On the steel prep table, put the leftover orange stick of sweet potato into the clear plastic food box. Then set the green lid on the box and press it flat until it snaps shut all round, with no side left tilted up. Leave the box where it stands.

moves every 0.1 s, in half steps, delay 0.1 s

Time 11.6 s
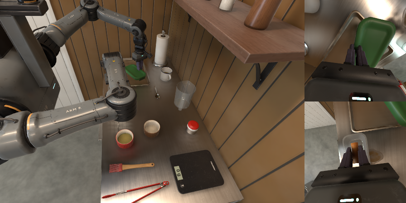C546 R451661438488588546597500525021e481593336 L488660485500600501424501435011e418570492

hold
hold
R500530500
R500560500
R499566499500500500500
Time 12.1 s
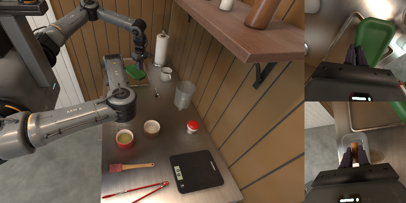C546 R451666438488588546597500525021e481594336 L488660485500600501424501435011e418570492

R500560500
R501548499
R501534499
R501518499
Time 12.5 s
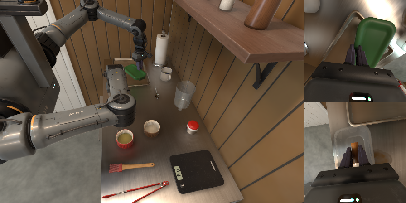C546 R451678438488588545597500525021e480602337 L488660485500600501424501435011e418570492

hold
R500500500
hold
R500500500500500500514
R500500500500500500511
hold
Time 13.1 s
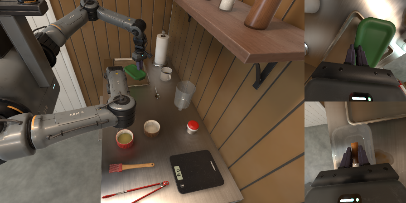C546 R451680438488588546597500525021e480603337 L488660485500600501424501435011e418570492

hold
hold
hold
hold
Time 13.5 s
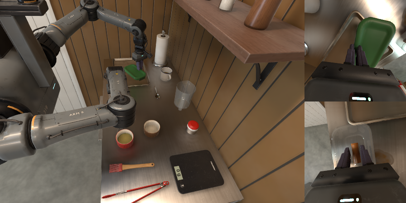C546 R451680438488588546597500525032e480603337 L488660485500600501424501435011e418570492

hold
R500464500
R499428499
R503416489499502499500
R507422475501508499500
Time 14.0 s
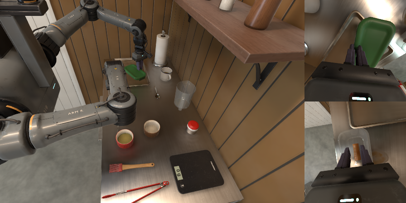C546 R451672438488588546597500525032e481599336 L488660485500600501424501435011e418570492

R513442449503518500500 L500500500
R521466423503526500500
R524478412503530500500
R523482410506530500500
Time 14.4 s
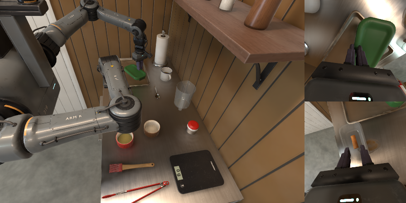C546 R455658424496587549600499509032e486592325 L488660485500600500424500435011e418570492

R523484410506530500500
R524484409503532500500
R524482409503532500500
R523484413503530500500
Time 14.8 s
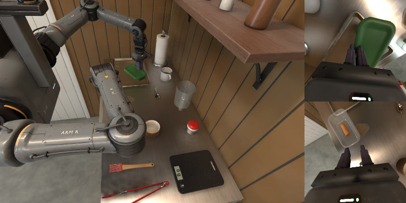C546 R459654406507585551599499488032e490591306 L488660485500600500424500435011e418570492

R521486423503526500500
R516488438503520500500
R510494466501512499500
R503498492500504500500
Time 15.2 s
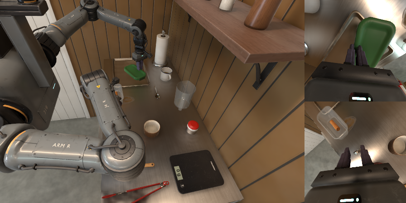C546 R464651388518584552595500468032e490589291 L488660485500600500424500435011e418570492

hold
R500500500
L497500494499502501500
L485500470497510503500
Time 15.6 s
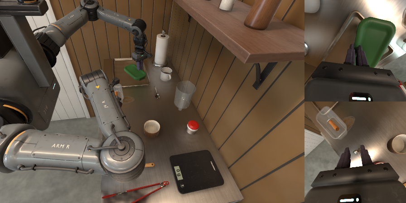C546 R464651388518584551594500467032e489589290 L488660485500600500424500435011e418570492

L475500444497516503500
L468500428496518504500
L463500422494520505500
L464500421494522505500
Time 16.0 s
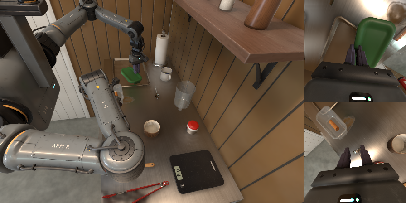C546 R464651388518584551594500467032e489589290 L482660472497600498417497445011e416570493

L464500421494522505500
L464500421494522505500e507494493
L463500422494522505500e510490490
R500500500 L463500422493520507500e515492489
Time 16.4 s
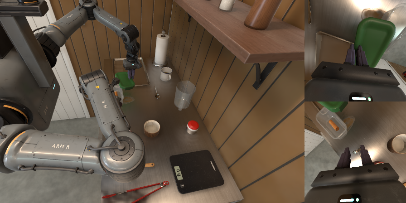C546 R464651388518584551594500467032e489589290 L474660455493600495409492460011e417569492

L464500424494520505500e519494488
L470504435496518504500e519496488
L476506451496514504500
L481512471
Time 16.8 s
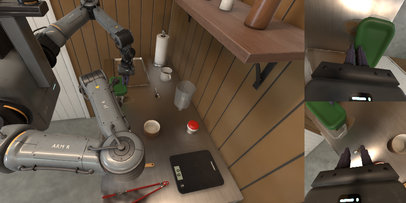C546 R464651388518584551594500467032e489589290 L466660440489599493404487474011e420568490

L486520488
L493526498
L497526500
L500518500
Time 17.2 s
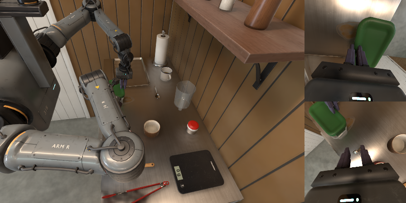C546 R464651388518584551594500467032e489589290 L464665437488599492404486476011e422570489

L500508500
L493502498
L489500497500500497500
L490500498500500494500
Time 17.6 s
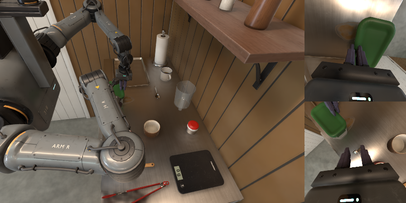C546 R464651388518584551594500467032e489589290 L463667437488599492404487476011e422571490

L494498500502500493500
L497498500502500490500
L499498499500500489500
L499498499500500489500
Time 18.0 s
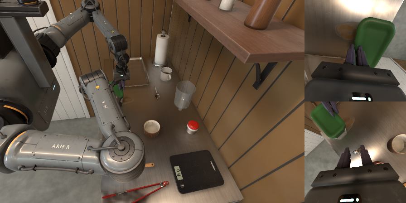C546 R464651388518584551594500467032e489589290 L462667436495600493403493475011e419571492

L500498497502500490500
L502500493502498493500
L502500490
L500500492501500499500
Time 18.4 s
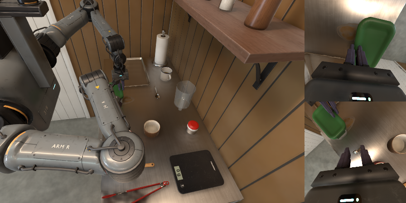C546 R464651388518584551594500467032e489589290 L462666436501600494403500475011e417572493

L502500496503502500500
L501502499504500502500
L501504499506500503500
L500504497507500502500
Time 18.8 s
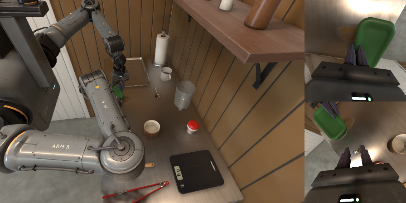C546 R464651388518584551594500467032e489589290 L462667434501600496403500475011e419571492

L500504497506500500500
hold
hold
hold
L500500500500500500515
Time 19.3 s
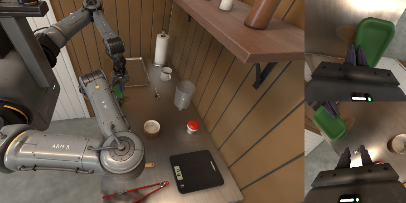C546 R464651388518584551594500467032e489589290 L462668434500600500403500475011e422571489

L500500500500500500510
hold
hold
hold
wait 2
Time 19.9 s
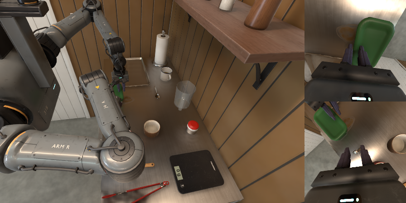C546 R464651388518584551594500467032e489589290 L462668434500600500403500475021e422571490

hold
L497490500
L492482497
L473486492
L457494489e486492505
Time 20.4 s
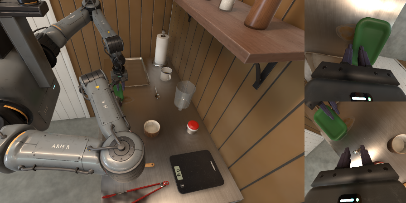C546 R464651388518584551594500467032e489589290 L460665433501600500403500475021e422570490

L457504489
L466512490
L482516495
L493518498
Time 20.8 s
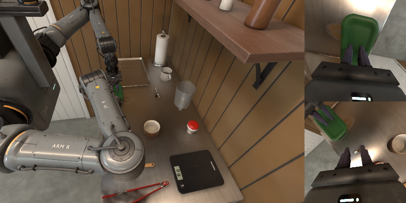C546 R464651388518584551594500467032e489589290 L452666431501600500403501475021e419570491

L499518501
L500516500
L500516500
L500520500
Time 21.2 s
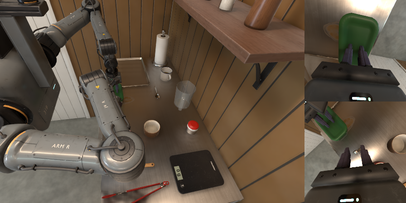C546 R464651388518584551594500467032e489589290 L451669431500600500403500475021e420571491

hold
L500520500
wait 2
L501478501500500500540
L505440509501500499540
L520430539507500488540e453466511
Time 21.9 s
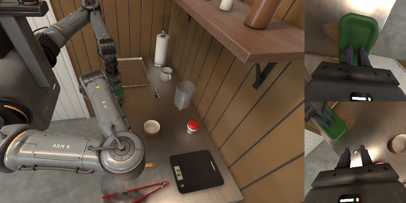C546 R464651388518584551594500467032e489589290 L452667431500600500403500475021e419571491

L536442571514500476540
L542456586518500472540
L548462595519500471540
L549464596519500468500
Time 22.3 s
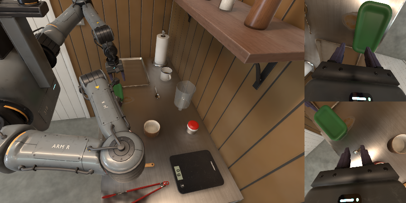C546 R464651388518584551594500467032e489589290 L457655442512599506404513476060e407567496

L548466592519500468500
L540472578516500474500e451520515
L532478560512498481500
L519488535509498489500
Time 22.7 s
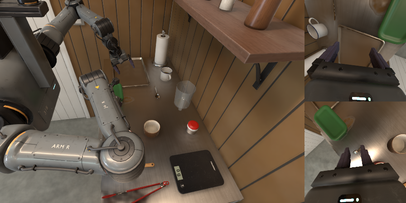C546 R464651388518584551594500467032e489589290 L469647464536591521411540480094e394572501

L504496510504500496500
L500500500
hold
hold
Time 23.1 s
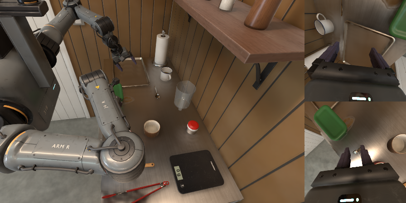C546 R464651388518584551594500467032e489589290 L471645469540588524413545481094e392574501

hold
hold
hold
hold
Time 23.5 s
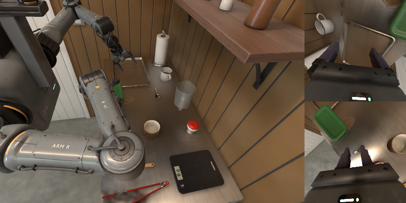C546 R464651388518584551594500467032e489589290 L471645469540588524413545481094e392574501

hold
hold
hold
hold
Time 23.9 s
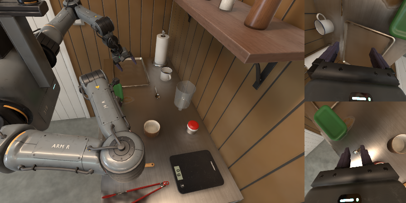C546 R464651388518584551594500467032e489589290 L471645469540588524413545481094e392574501

done
